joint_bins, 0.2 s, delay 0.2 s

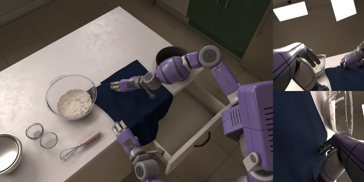R joints -23 120 21 89 -148 25 -137, 619 -502 915, 28 -61 -74, 93 37 5, 95, tips 16 -9 122, 21 95 126, 4 107 125, -12 107 122. L joints 101 18 -72 94 -139 27 -128, 578 -186 1030, 19 -69 -70, -64 45 -62, 60, tips 15 -9 125, 21 -84 125, 4 -85 125, -12 -85 121. Torso joints 375. Camera 510 310 2047, 3 -57 -82, -100 -5 0

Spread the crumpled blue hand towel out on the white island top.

115 136 131 105 129 116 129 247 128 128 128 128 128 128 128 128 128 128 128 128 128 128 128 128 128 128 128 159 128 128 128 128 128 128 128 128 128 128 128 128 128
